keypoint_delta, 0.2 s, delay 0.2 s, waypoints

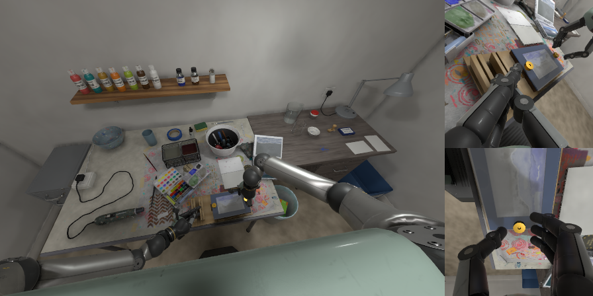R 123 816 309, -1 100 1, -22 -1 98, 39, tips 0 -29 145, 23 26 147, 0 27 147, -23 26 146. L -123 818 227, 60 47 65, 80 -43 -42, 0, tips 0 -23 142, 23 -3 154, 0 -34 158, -23 -17 157. Base. Head -9 52. Camera 888, 0 78 62, 100 0 0

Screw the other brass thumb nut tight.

R489499498516499506483500493t500500500i500500500m500499500r500500500 L497503502502500499502500499t500486490i500494501m500518499r503486499 B500500500 E499500
